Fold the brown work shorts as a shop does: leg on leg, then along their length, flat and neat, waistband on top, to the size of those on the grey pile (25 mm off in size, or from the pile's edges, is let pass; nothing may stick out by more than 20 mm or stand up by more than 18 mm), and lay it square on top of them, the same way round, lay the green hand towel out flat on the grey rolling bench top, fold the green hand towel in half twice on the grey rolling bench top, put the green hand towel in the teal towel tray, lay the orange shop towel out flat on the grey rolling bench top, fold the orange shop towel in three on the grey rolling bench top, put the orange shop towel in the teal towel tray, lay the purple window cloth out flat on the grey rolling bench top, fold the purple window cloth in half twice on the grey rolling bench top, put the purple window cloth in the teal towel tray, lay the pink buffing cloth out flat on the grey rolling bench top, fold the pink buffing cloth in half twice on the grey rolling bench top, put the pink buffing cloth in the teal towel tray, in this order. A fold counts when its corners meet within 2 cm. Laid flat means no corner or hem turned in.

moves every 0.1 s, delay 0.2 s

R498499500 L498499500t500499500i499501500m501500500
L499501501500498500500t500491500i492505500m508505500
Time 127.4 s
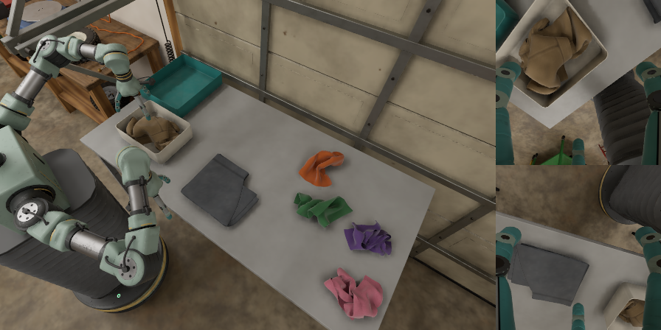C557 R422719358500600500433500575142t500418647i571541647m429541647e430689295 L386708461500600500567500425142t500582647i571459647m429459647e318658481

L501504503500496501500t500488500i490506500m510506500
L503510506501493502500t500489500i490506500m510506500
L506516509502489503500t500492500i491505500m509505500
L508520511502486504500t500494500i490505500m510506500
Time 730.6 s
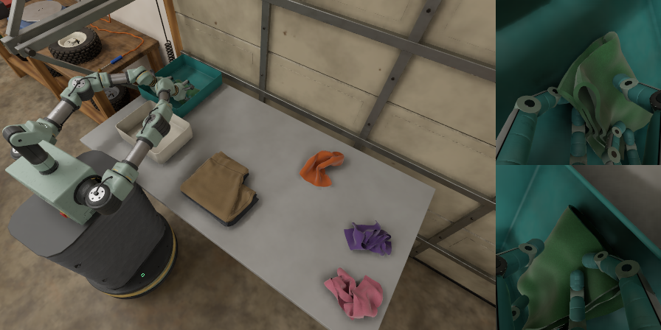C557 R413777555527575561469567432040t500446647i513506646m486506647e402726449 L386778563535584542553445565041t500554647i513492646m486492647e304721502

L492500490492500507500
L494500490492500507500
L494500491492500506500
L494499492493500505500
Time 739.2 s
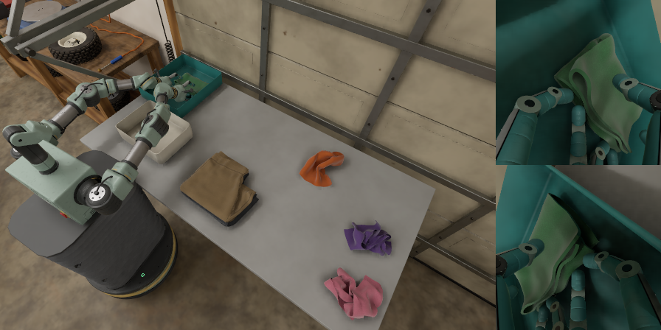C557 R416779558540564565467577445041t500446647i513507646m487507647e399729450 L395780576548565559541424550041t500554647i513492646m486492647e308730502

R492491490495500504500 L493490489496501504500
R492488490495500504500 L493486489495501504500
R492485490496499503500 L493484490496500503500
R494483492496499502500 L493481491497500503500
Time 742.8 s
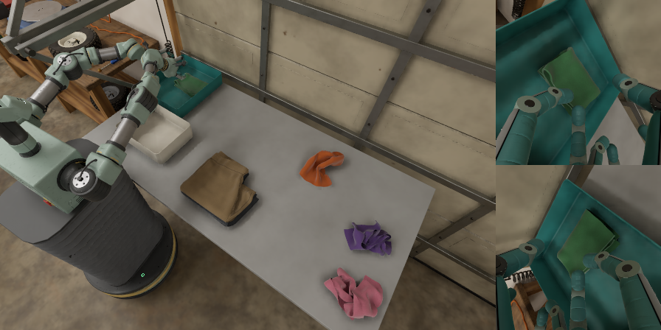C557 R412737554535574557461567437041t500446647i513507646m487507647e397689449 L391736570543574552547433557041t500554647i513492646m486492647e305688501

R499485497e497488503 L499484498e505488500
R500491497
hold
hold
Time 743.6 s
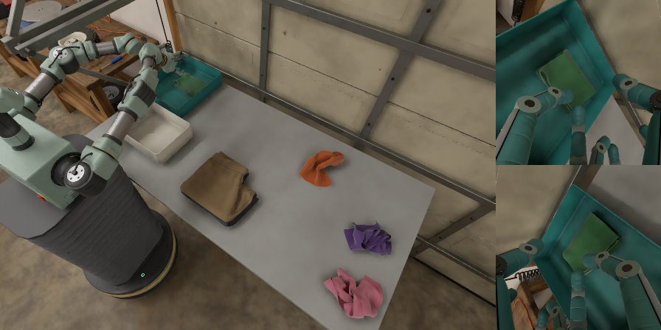C557 R412731554535574557461567437041t500446647i513507646m487507647e397683449 L391731570543574552547433557041t500554647i513492646m486492647e305683501

B500497500
B500492499
B499485499
R503498495500500500500 B499479498
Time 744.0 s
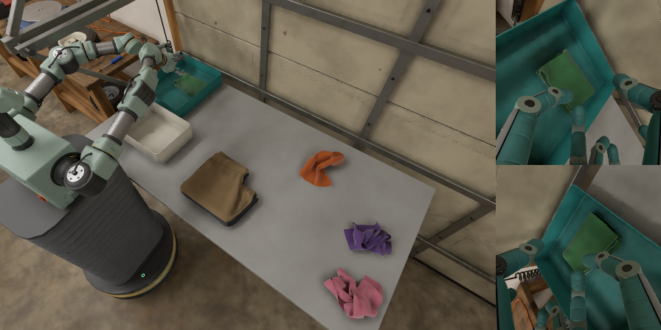C557 R413731554535574557461567437041t500446647i513507646m487507647e399683449 L391731570543574552547433557041t500554647i513492646m486492647e306682501

B498473498
B498467497
B498462497
B498456497
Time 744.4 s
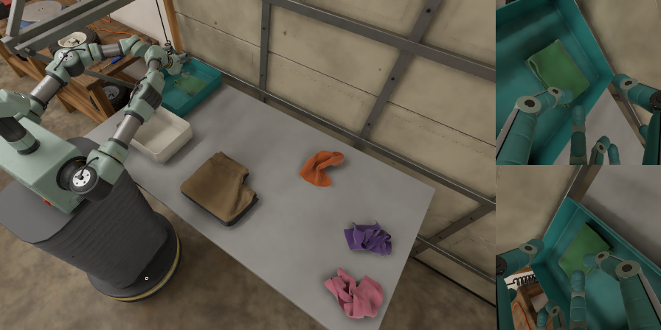C557 R422731548535574557461567437041t500446647i513507646m487507647e405683444 L400731565543574551548433557041t500554647i513492646m486492647e313682497

B497451497
B496446496
B496442495
B496438495
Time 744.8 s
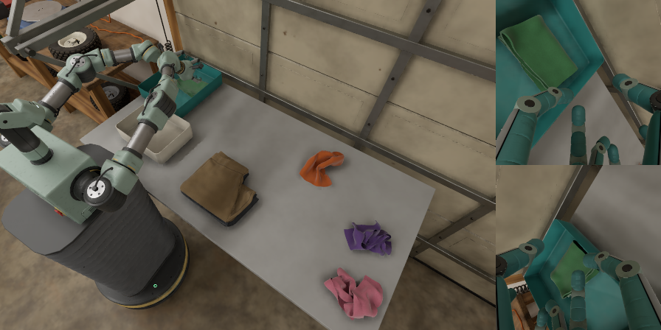C557 R441732536536574557460567437041t500446647i513507646m487507647e425683431 L420731552544574551548433557041t500554647i513492646m486492647e334682484

B496434495
B496431495
B496428494
B496426494
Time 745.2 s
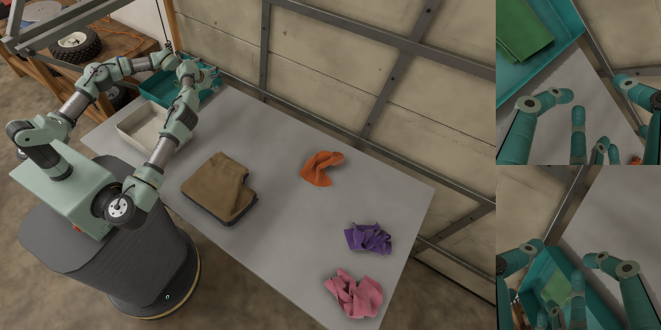C557 R466731519537574556460567438041t500446647i513507646m487507647e448683415 L445731536544574550549433556041t500554647i513492646m486492647e357682470

L500498497 B495424494
B495423494
B495422494
B495422494
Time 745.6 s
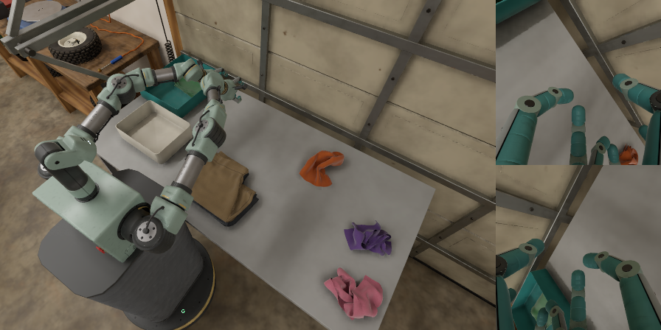C557 R494731500538574555458567438041t500446647i513507646m487507647e475683396 L473731517545574550550433555041t500554647i513492646m486492647e385682452

B495422494
B495423494
B495424494
B495425494
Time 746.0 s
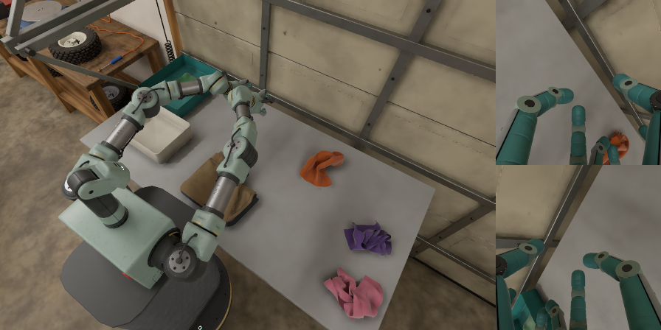C557 R523731479538574555457567439041t500446647i513507646m487507647e502683375 L503731497546574549551433554041t500554647i513492646m486492647e413682433

B496428494
B496431495
B496434495
B496437495
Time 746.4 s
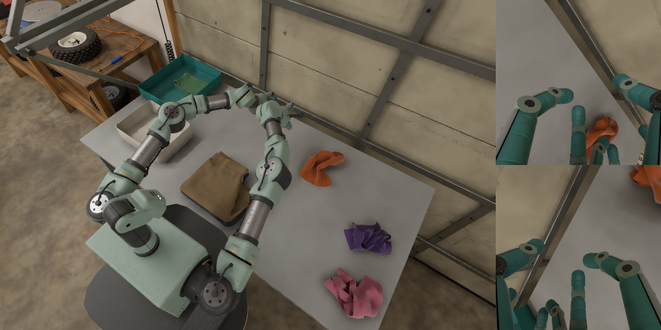C557 R547731461539574554456567440041t500446647i513507646m487507647e521683361 L527731479547574548552433553041t500554647i513492646m486492647e433682420

B497441495
B497445496
B497450496
B497456497
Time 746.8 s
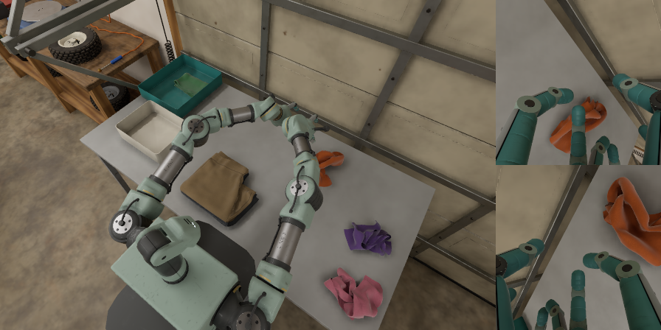C557 R572731443540574554456567441041t500446647i513507646m487507647e547683340 L552731461547574548553433552041t500554647i513492646m486492647e460682400

B498461497
B498467497
B498472498
B498478498
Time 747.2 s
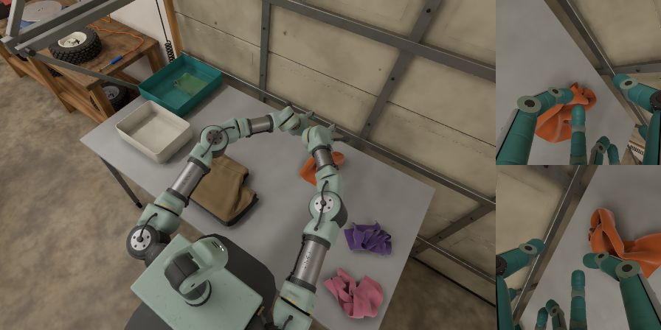C557 R585731432540574554455567441041t500446647i513507646m487507647e558683331 L565731450548574547553433552041t500554647i513492646m486492647e471682392

B499484499
B500491499
hold
hold
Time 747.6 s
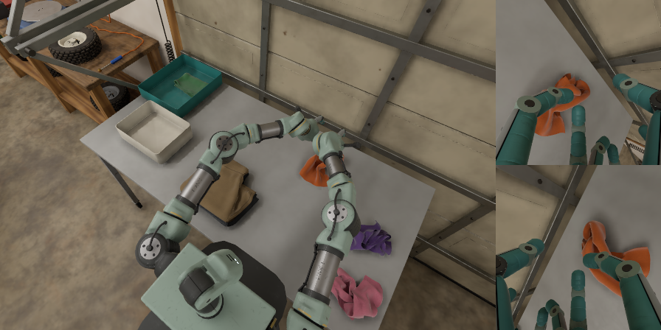C557 R593731426541574553455567441041t500446647i513507646m487507647e566683324 L573731444548574547553433552041t500554647i513492646m486492647e480682386

hold
hold
R500498496
hold
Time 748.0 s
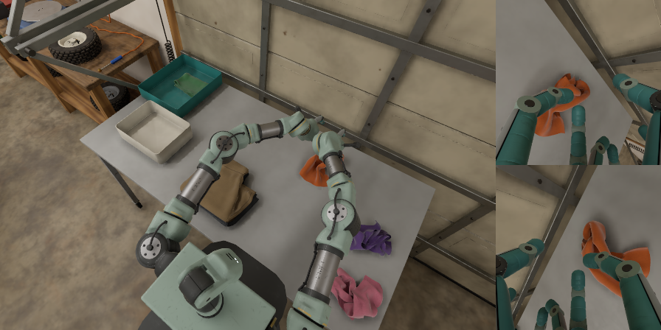C557 R592731427541574553455567441041t500446647i513507646m487507647e566683324 L572731445548574547553433552041t500554647i513492646m486492647e480682386

hold
hold
hold
R502502494500497500500 L494498497498500500500t500483500i519489500m481489500
R506506490500494500500 L490497496496500500500
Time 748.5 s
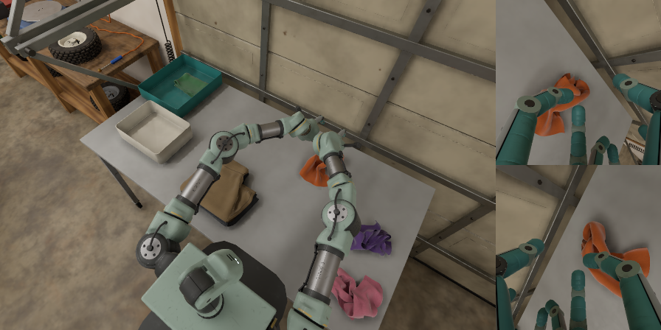C557 R592731426541574553455567441041t500446647i513507646m487507647e566683324 L573731445548574547553433552041t500554647i513492646m486492647e480682386

R511512484501490500500 L483494495493499500500
R512516480501486500500 L480493492491499500500i508496500
R513521477501483500500 L474492491490499499500
R513523478501480500500 L472491488488499499500
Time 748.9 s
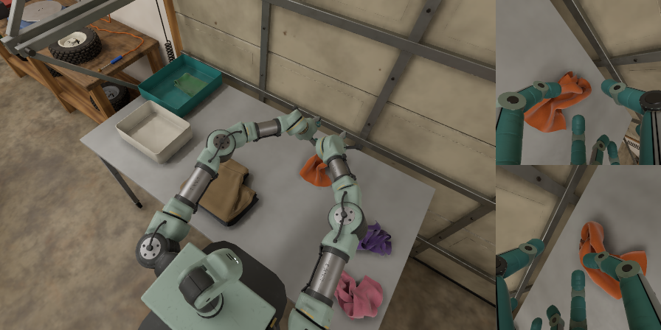C557 R594734425538574556459567438041t500446647i513507646m487507647e572683321 L570731444548576544553435555056t500539647i529483647m470483647e478681387

R513525478501480500500 L471490487487499499500
R513526479501480500500 L471491486487499500500
R511525479501480500500 L470493485487499500500
R510525480501479500500 L469494484487499500500
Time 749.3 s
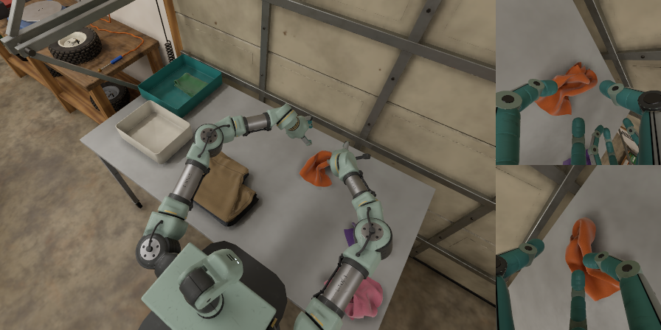C557 R599743417522573564476568431041t500446647i513507646m487507647e591688307 L559728440548582532551444566059t500538647i532482647m467481647e465678391

R508524483501479500500 L467495483486499499500
R507524486501480500500 L466497482487499499500
R504523490502481500500 L465498482486499499500
R502522492501482500500 L466499481486500499500
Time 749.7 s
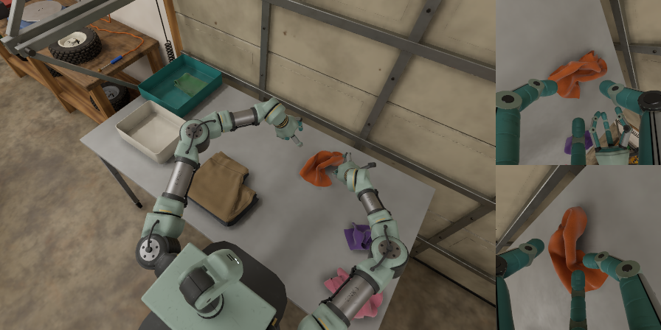C557 R603753411505573569495569428041t500446647i513507646m487507647e598698300 L548726434549585519549455575059t500538647i532482647m467481647e452677394

R499522494501486500500 L466499479484502498500
R498523496501490500500 L466500475482504497500
R498523497501492500500 L465500473481505496500
R498522497501493500500 L464499472481505495500
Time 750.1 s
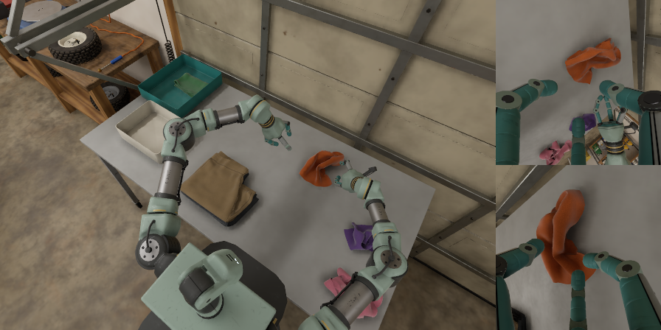C557 R604762408491572569509570429041t500446647i513507646m487507647e599708298 L536726427551586503549468581059t500538647i532482647m467481647e439679395

R499521497501493500500 L463498472481505495500
R499522496501494500500 L463498471481506496500
R499520496501495500500 L465499472482506496500
R499517497501495500500 L470499473484505496500
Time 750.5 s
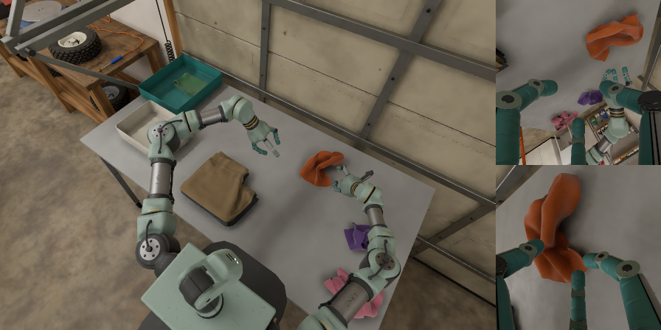C557 R603771408484571569516570431041t500446647i513507646m487507647e597715300 L523726416556580480552485584059t500538647i532482647m467481647e425684395

R499513498500496500500 L477498477488503497500
R499509498500497500500 L484498481491503498500
R499504497 L492498488
hold
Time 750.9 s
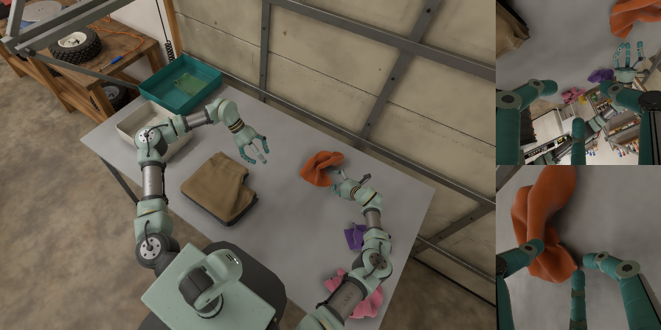C557 R603777408480571568520571432041t500446647i513507646m487507647e594719301 L513726408558573464556497583059t500538647i532482647m467481647e417688394

L500498497
hold
hold
R499498498
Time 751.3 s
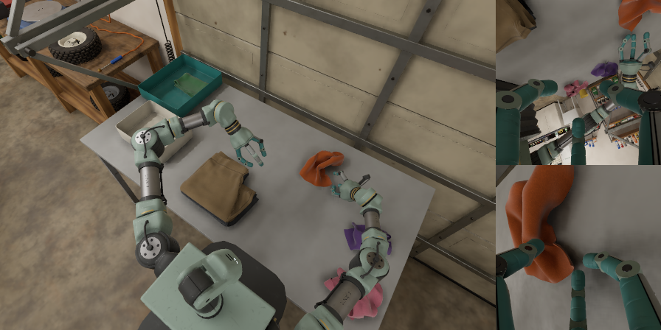C557 R603778408479571568520571432041t500446647i513507646m487507647e593720302 L511726405558571459558500582059t500538647i532482647m467481647e415689394

hold
L501499498
L502499498
hold
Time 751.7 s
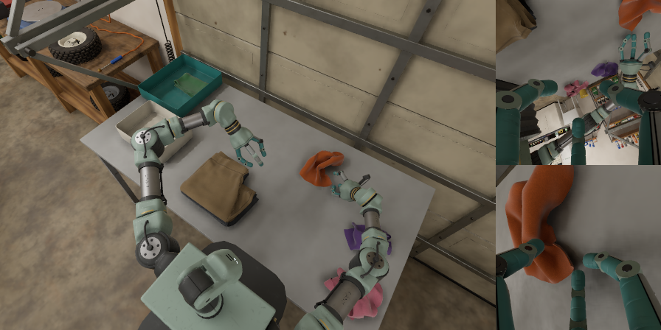C557 R603778408479571568520571432041t500446647i513507646m487507647e593720302 L511726405558571459558500582059t500538647i532482647m467481647e415689394

hold
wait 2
R498500498
R498501499
R498503500
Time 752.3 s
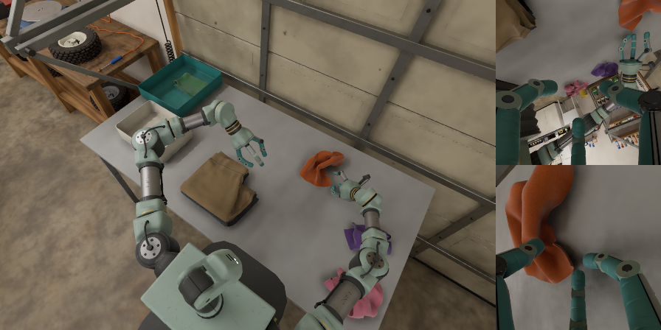C557 R603778408479571568520571432041t500446647i513507646m487507647e593720302 L512726405558571459558500582059t500538647i532482647m467481647e416689394

R498503500
R497503500
R495501501
R493500502
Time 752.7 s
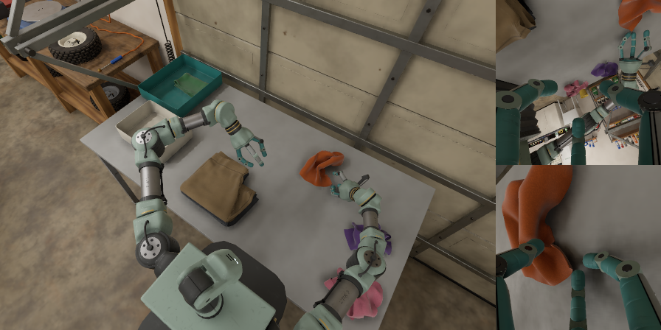C557 R603780409479571568520571432041t500446647i513507646m487507647e592722303 L512726405558571459558500582059t500538647i532482647m467481647e416689394

R493499502
R493499501
R494498501
R493498501
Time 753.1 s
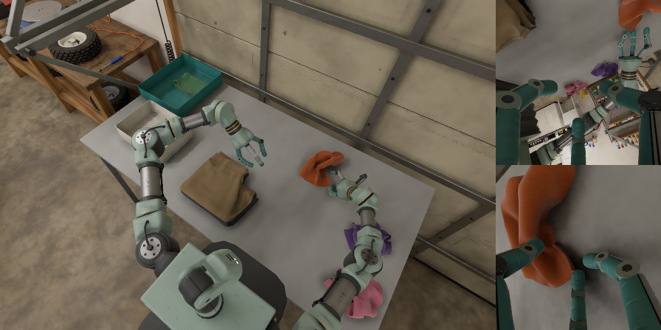C557 R601781410479571568520571432041t500446647i513507646m487507647e590722305 L512726405558571459558500582059t500538647i532482647m467481647e416689394

R493498501
R493498501
R493498501
R494498501
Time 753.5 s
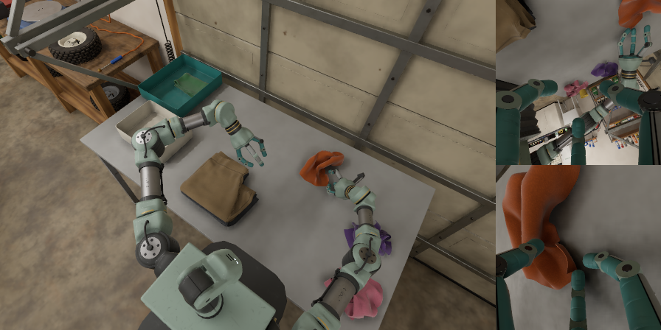C557 R598781412479571568520571432041t500446647i513507646m487507647e589722306 L512726405558571459558500582059t500538647i532482647m467481647e416689394

R494498500
R494498500
R494498499
R495498499
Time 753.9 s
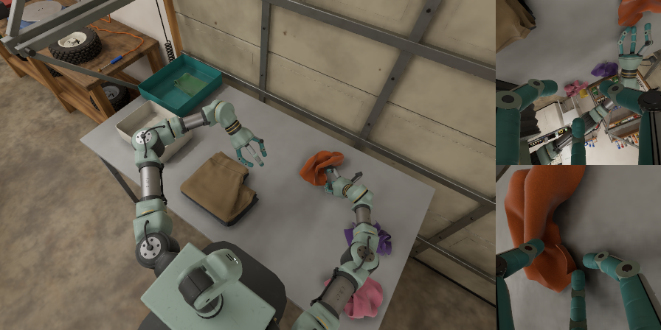C557 R597781413479571568520571432041t500446647i513507646m487507647e588722307 L512726405558571459558500582059t500538647i532482647m467481647e416689394

hold
hold
hold
hold
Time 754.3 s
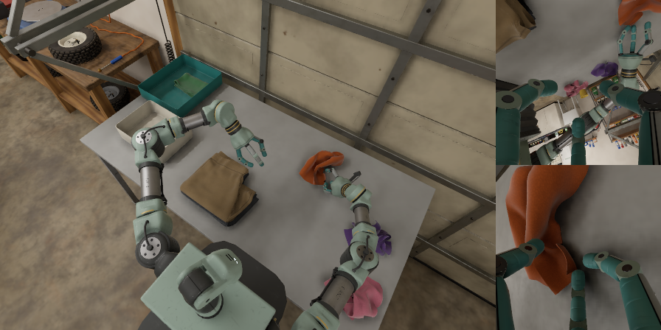C557 R596781413479571568520571432041t500446647i513507646m487507647e588722307 L512726405558571459558500582059t500538647i532482647m467481647e416689394

hold
hold
R499497496
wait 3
Rt500509500i498499500m502499500
hold
Rt500508500
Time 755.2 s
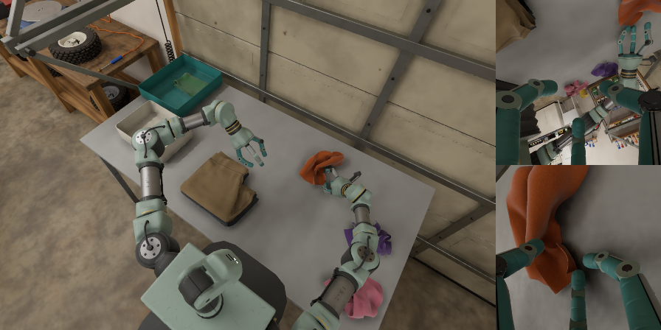C557 R596781413479571568520571432041t500446647i513507646m487507647e588722307 L512726405558571459558500582059t500538647i532482647m467481647e416689394

Rt500507500i498499500m502499500
Rt500506500i498499500m502499500
Rt500505500i498499500m502499500
Ri498499500m502499500
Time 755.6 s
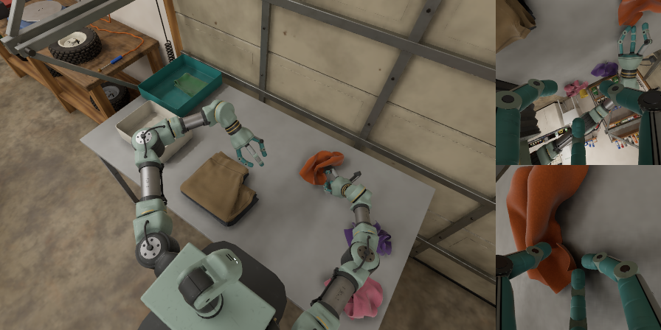C557 R596781413479571568520571432031t500456647i512506646m489506647e588722307 L512726405558571459558500582059t500538647i532482647m467481647e416689394

Ri498499500m502499500
Ri498499500m502499500
Ri498499500m502499500
Ri498499500m502499500
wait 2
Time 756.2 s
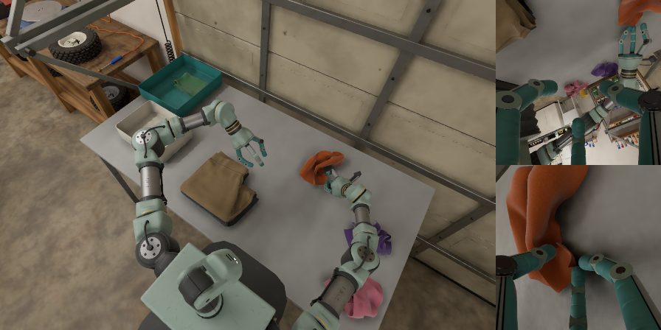C557 R596781413479571568520571432022t500461647i508504647m492504647e588722307 L512726405558571459558500582059t500538647i532482647m467481647e416689394

hold
R499497498500499498500
R498497498499497496500
R497496499498495492500
R497497499497493490500
R496496499496492488500
R497496499496492487500
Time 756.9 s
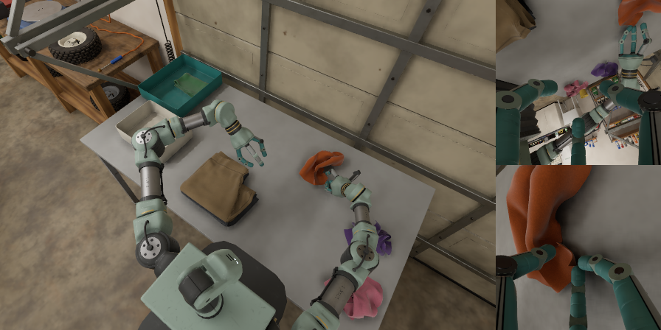C557 R595780413481573566527568432022t500461647i508504647m493504647e587720308 L512726405558571459558500582059t500538647i532482647m467481647e416689394

R497496499496491486500
R497497500496491485500
R497497500496491485500
R496498499496491485500
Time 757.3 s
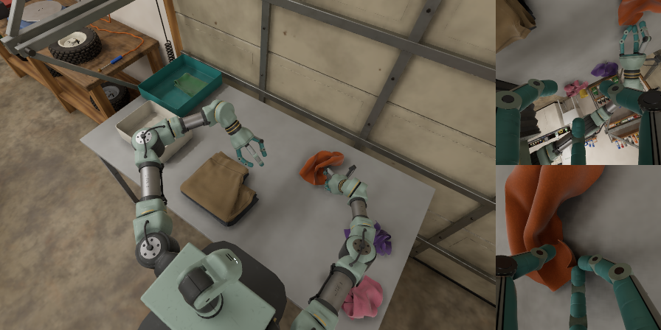C557 R595780414487579560545559433022t500461647i508504647m493504647e584717312 L512726405558571459558500582059t500538647i532482647m467481647e416689394

R496497499496491486500
R497497499496491486500
R497497499496491486500
R497498499496491485500
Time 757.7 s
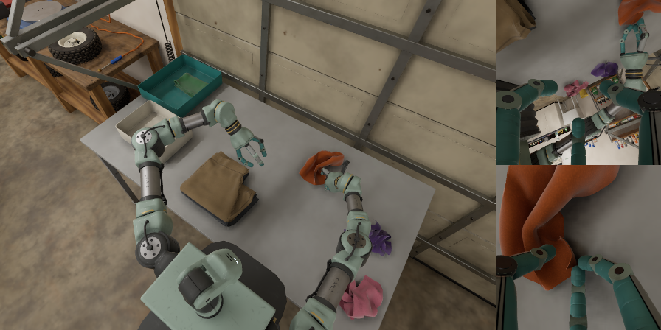C557 R594780415494583556561547436022t500461647i508504647m493504647e582714314 L512726405558571459558500582059t500538647i532482647m467481647e416689394

R497498498495491485500
R496499498495491485500
R497498498496491486500
R497498498496491486500
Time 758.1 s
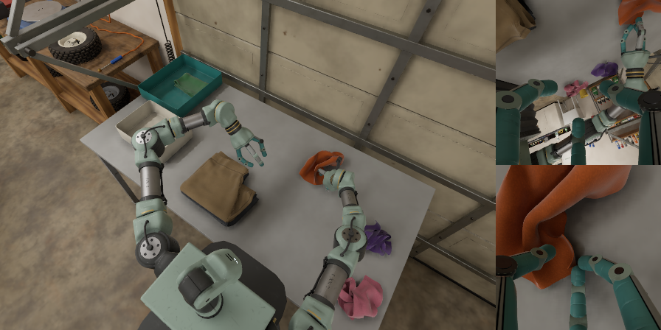C557 R593780415505586550577529443022t500461647i508504647m493504647e578711318 L512726405558571459558500582059t500538647i532482647m467481647e416689394

R498499498496491486500
R498500498496491485500
R498501498496491486500
R497500498496492488500
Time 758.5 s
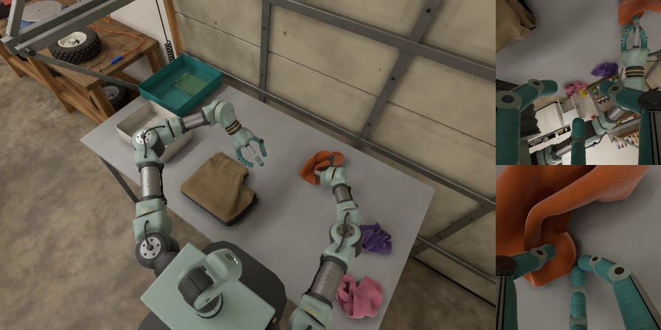C557 R593780416515587547587512451022t500461647i508504647m493504647e575709320 L512726405558571459558500582059t500538647i532482647m467481647e416689394

R499499497497494491500
R499499497498496493500
hold
R499499497500499498500
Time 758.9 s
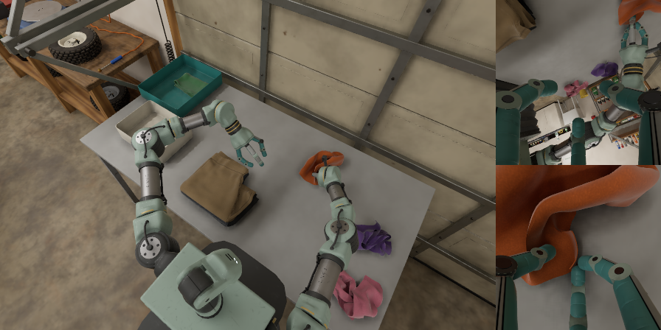C557 R593781416522586545591498459022t500461647i508504647m493504647e573709321 L511726405558571459558500582059t500538647i532482647m467481647e416689394

hold
hold
hold
R499499497
